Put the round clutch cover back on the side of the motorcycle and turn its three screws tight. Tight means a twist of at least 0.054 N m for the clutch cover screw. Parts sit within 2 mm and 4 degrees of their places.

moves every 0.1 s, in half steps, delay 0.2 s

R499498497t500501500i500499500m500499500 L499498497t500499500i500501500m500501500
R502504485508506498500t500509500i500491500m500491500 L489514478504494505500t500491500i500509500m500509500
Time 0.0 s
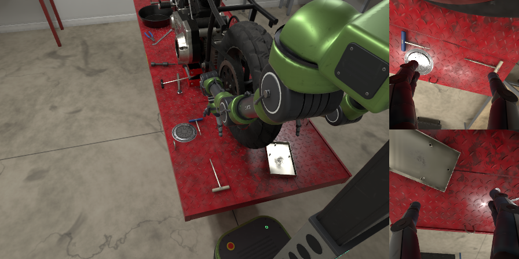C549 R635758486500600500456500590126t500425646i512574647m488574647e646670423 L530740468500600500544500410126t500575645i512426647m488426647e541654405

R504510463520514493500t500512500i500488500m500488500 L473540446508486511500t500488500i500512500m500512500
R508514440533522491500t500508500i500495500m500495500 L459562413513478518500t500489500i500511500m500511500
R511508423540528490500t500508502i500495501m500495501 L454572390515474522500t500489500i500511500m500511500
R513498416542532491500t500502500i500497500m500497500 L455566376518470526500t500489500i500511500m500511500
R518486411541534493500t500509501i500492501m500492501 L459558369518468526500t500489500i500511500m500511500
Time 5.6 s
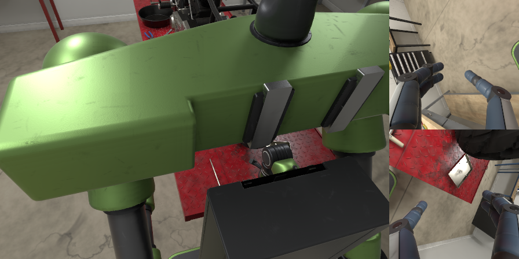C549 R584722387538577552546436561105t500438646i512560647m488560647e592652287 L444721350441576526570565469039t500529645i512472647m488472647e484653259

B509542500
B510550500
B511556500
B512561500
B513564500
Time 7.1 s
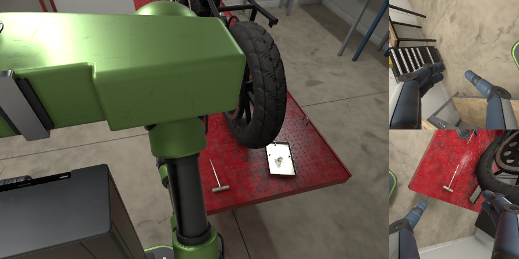C549 R496722382539576552545435561105t500438646i512560647m488560647e509652283 L356722345441577525570564470039t500529645i512472647m488472647e400653254

B505524500
B503515500
B501507499
B504505495
B509509487
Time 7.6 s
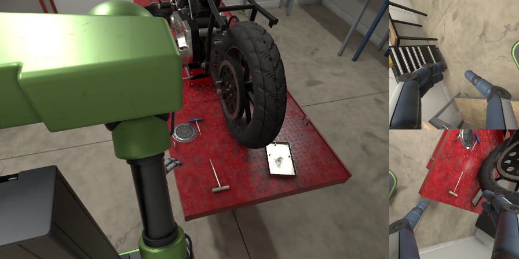C549 R482722381539576552545435562105t500438646i512560647m488560647e492652282 L342722344441577525570564470039t500529645i512472647m488472647e384653253

B516517477
B522524468
B529530460
B535536452
B540540445
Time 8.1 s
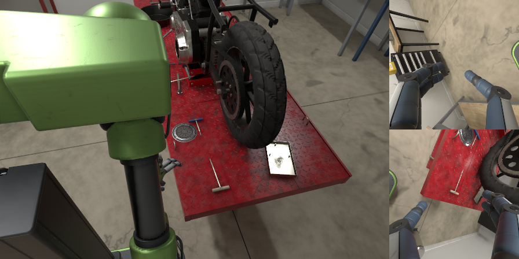C549 R480722381542577549550436558105t500438646i512560647m488560647e484653282 L338721355443576530568565465039t500529645i512472647m488472647e373653260

B544544440
B547547435
B550549431
B552550429
B553551428
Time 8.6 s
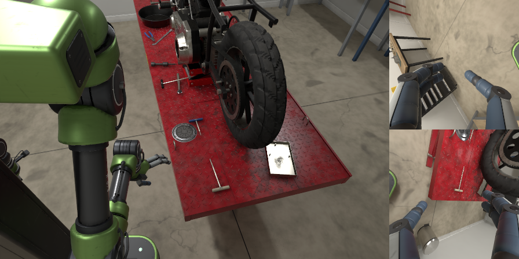C549 R466722387552576538562436545105t500438646i512560647m488560647e445653290 L322722394451577542558564450039t500529645i512472647m488472647e333653295

B552552428
B551551430
B549548433
B546545436
B542542441
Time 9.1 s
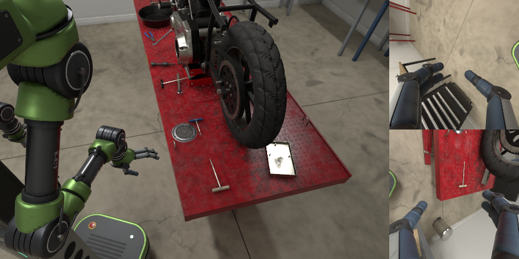C549 R455722395560576525570435530105t500438646i512560647m488560647e416652303 L316722435462577552545564438039t500529645i512472647m488472647e307653331

B538538447
B533533455
B526528463
B520522471
R503500495 B514515480
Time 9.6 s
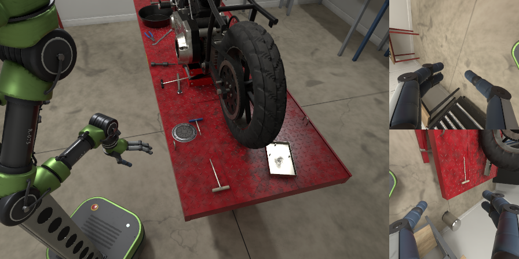C549 R447722404563576512575436515105t500438646i512560647m488560647e387652324 L319722471473577558531564430039t500529645i512472647m488472647e288653376

B507507490
B503504494
B504506489
B510512477
B516518465
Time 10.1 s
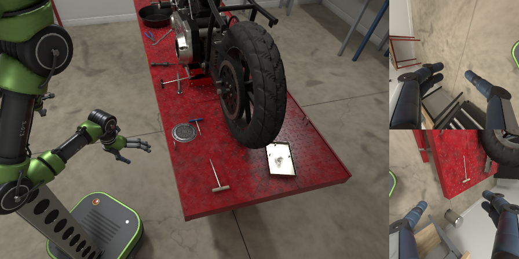C549 R446722405564577509576436511105t500438646i512560647m488560647e382652329 L322721478476576560528564429039t500529645i512472647m488472647e285653386

B521525453
B525530444
B530534435
B533537428
B535540422
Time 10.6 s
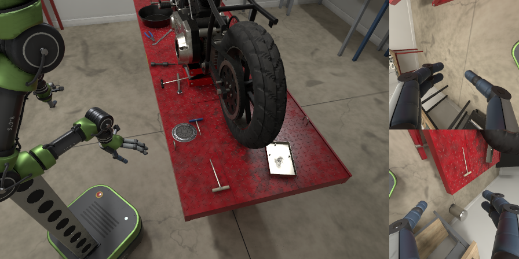C549 R443722405564576500576436500105t500438646i512560647m488560647e371653337 L330722496485577563517564425039t500529645i512472647m488472647e282653406

B537541419
B538542418
B538542418
B537541420
B536539423
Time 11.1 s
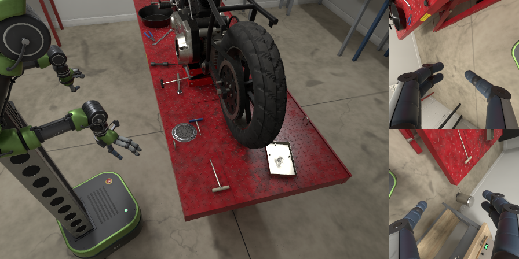C549 R436722407562576482573436478105t500438646i512560647m488560647e348652362 L353722526504577564496564424039t500529645i512472647m488472647e281653452

B532536429
B528532437
B524528446
B520523456
B515517467
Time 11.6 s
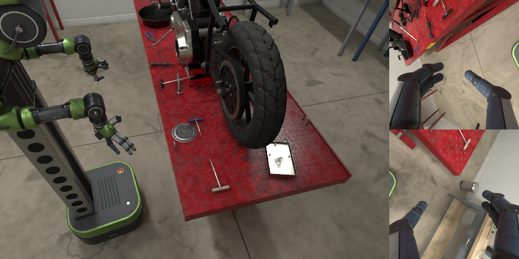C549 R431722411555576466566435461105t500438646i512560647m488560647e334652390 L381722547519577561476564427039t500529645i512472647m488472647e293653494

B509511479
hold
hold
hold
hold
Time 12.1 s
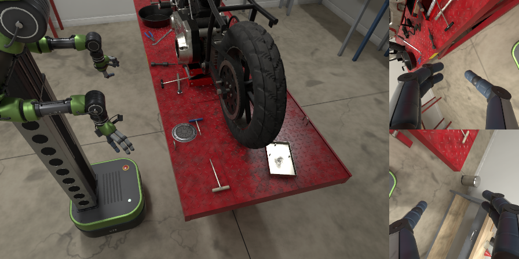C549 R430722412552576462562436455105t500438646i512560647m488560647e330652402 L392722552525577559470564429039t500529645i512472647m488472647e301653510

hold
hold
hold
R502502501 L502502501
R500508500e500508500 L500508500e500508500
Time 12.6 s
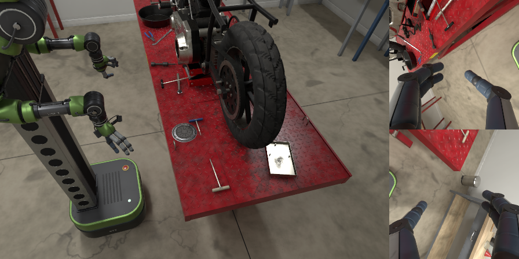C549 R430722411552576462562436455105t500438646i512560647m488560647e330652401 L391722551525577559470564429039t500529645i512472647m488472647e300653510

R501518498e500518500 L501516498e500518500
R500528500e501530498 L500528500e501530498
R502540501e500542500 L502540501e500542500
R502552501e500550500 L502552501e500550500
R502562501e500556500 L502564501e502556501
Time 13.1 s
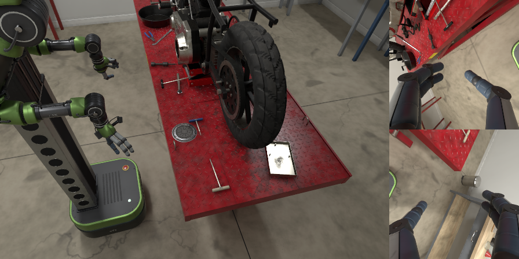C549 R430725411552576462562436455105t500438646i512560647m488560647e330654401 L391724551525577559470564429039t500529645i512472647m488472647e301655510

R500570500e502558501 L502570501e502558501
R500566500e502558501 L500566500e502558501
R500562500e500558500 L500562500e500558500
R502558501e500558500 L500558500e500558500
R502560501e500558500 L500560500e500558500
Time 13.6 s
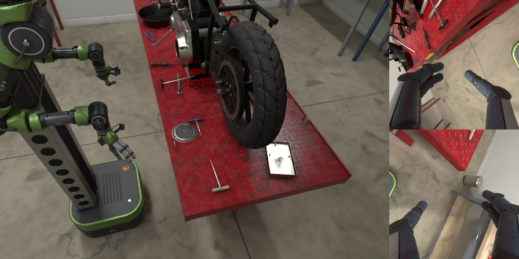C549 R430736412552576462562436455105t500438646i512560647m488560647e331664401 L391736551525577559470564429039t500529645i512472647m488472647e301665510

R502558501e500558500 L500558500e500558500
R502558501e500558500 L500558500e500558500
R500556500e500558500 L502556501e500558500
R500556500e500558500 L502556501e500558500
R500558500e500558500 L502558501e500558500
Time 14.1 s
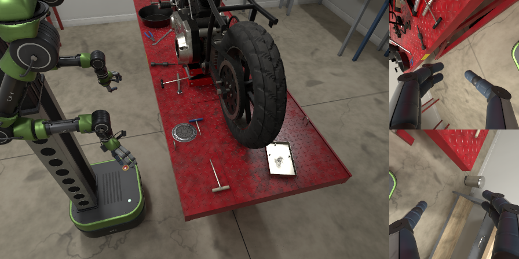C549 R430748412552576462562436455105t500438646i512560647m488560647e331676401 L391747551525577559470564429039t500529645i512472647m488472647e301676510

R500558500e500558500 L500558500e500558500
R502558501e500558500 L500558500e500558500
R502556501e499558502 L500556500e500558500
R502558501e499558502 L500558500e500558500
R500556500e499558502 L502556501e500558500
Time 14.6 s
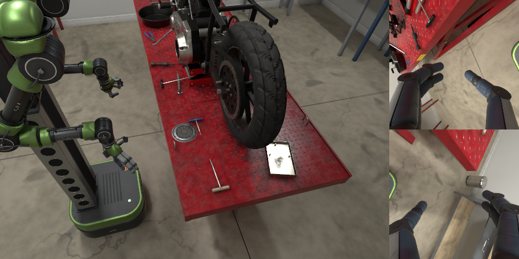C549 R430759412552576462562436455105t500438646i512560647m488560647e331686401 L391758551525577559470564429039t500529645i512472647m488472647e301687510

R500558500e500558500 L502558501e500558500
R500556500e500558500 L502556501e500558500
R500556500e500558500 L500556500e499558502
R502560501e500560500 L501560498e499560502
R502562501e500560500 L501562498e499560502
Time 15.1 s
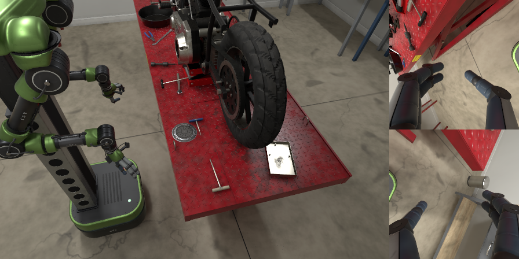C549 R430770412552576462562436455105t500438646i512560647m488560647e331700401 L391770551525577559470564429039t500529645i512472647m488472647e301700510

R502560501e500560500 L500560500e500560500
R500558500e499560502 L502560501e500560500
R500560500e499560502 L502560501e500560500
R500558500e499560502 L500558500e500560500
R500556500e500560500 L500556500e500560500
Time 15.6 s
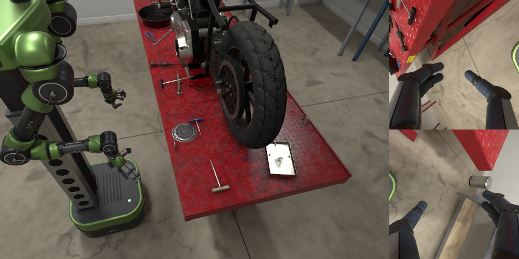C549 R430782412552576462562436455105t500438646i512560647m488560647e331711401 L391782551525577559470564429039t500529645i512472647m488472647e301711510

R502550501e498560499 L500548500e498558499
R500540500e498550499 L500540500e498550499
R502528501e499536502 L502528501e498536499
R500516500e499520502 Le500520500
L502508501
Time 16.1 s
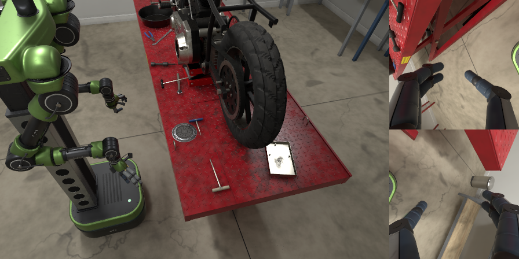C549 R430791412552576462562436455105t500438646i512560647m488560647e330721401 L391791551525577559470564429039t500529645i512472647m488472647e300722510

hold
hold
hold
R536486522508510498500
R571470545515518497500
R603454567521526496500
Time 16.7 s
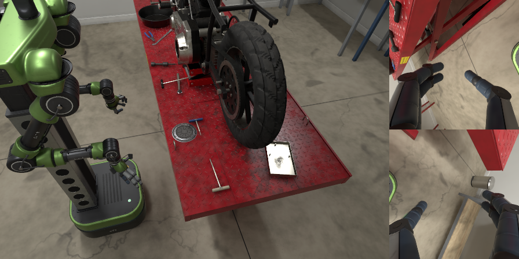C549 R430792412552576462562436455105t500438646i512560647m488560647e331723401 L391791551525577559470564429039t500529645i512472647m488472647e301723510

R614448575524528498500
R615444581524528498500
R613444584526528499500
R611446588525526500500
R609448591526526503500
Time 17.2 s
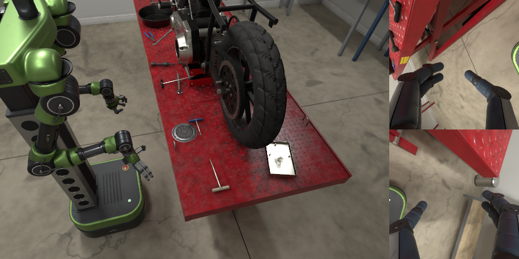C549 R446784423548580464553441439105t500438646i512560647m488560647e347734404 L391792551525577559470564429039t500529645i512472647m488472647e301723510

R608450595526524503500
R606452598525524505500
R605456600525524505500
R604462602526522507500
R602470605526522507500
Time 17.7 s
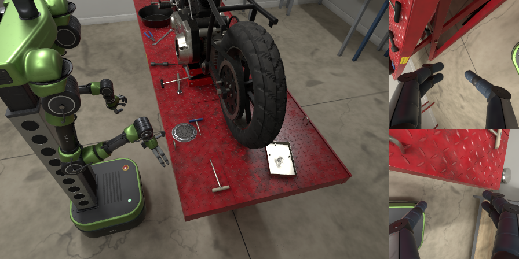C549 R466775440542586470541453422105t500438646i512560647m488560647e374743412 L391792551525577559470564429039t500529645i512472647m488472647e301723510

R600478609526522507500
R598484612526522510500
R593490616526520510500
R587496620527518513500
R580502623527518513500
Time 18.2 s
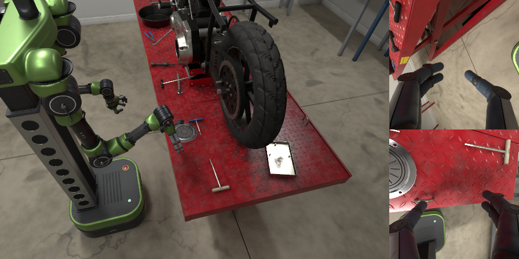C549 R485770461533592478531468410105t500438646i512560647m488560647e400744423 L391792551525577559470564429039t500529645i512472647m488472647e301723510

R577508625526518515500 L498500499
R573514628526518515500
R566522624525516516500
R557532615525514516500
R538564583519510511500
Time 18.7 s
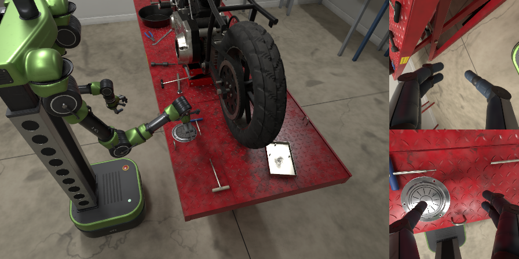C549 R501770484521597490521486403105t500438646i512560647m488560647e419738434 L391792551525577559470564429039t500529645i512472647m488472647e301723510

R520592546
R505586516
hold
hold
hold
